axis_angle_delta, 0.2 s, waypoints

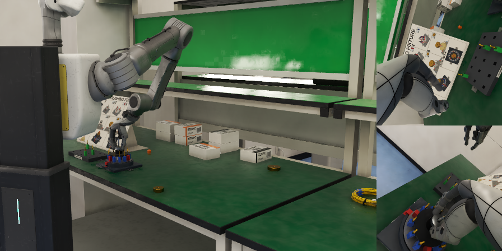R 449 -41 90, -4 2 -100, 32 95 0, 22, tips 15 30 134, 25 68 135, 6 69 134, -11 47 60. L 559 301 180, 44 26 -86, -64 76 -9, 10, tips 15 -32 134, 17 -70 135, 7 -47 80, -11 -44 71. Base. Camera -1227 -861 515, 94 28 -18, 28 -96 0

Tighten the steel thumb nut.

right position: 0.0 0.1 0.1; rotation: -0.04 -0.06 -1.00 8.6; gripper: 0.7; thumb: -0.1 1.0 -0.2; index: -0.1 -0.3 -0.1; middle: 0.0 -0.4 -0.1; ring: 0.0 -0.1 0.0
left position: -0.1 0.1 0.0; rotation: -0.84 -0.49 -0.24 0.1; gripper: 1.0; thumb: 0.0 0.0 0.0; index: 0.0 0.0 0.0; middle: 0.0 0.0 0.0; ring: 0.0 0.0 0.0
base: 0.0 0.0 0.0
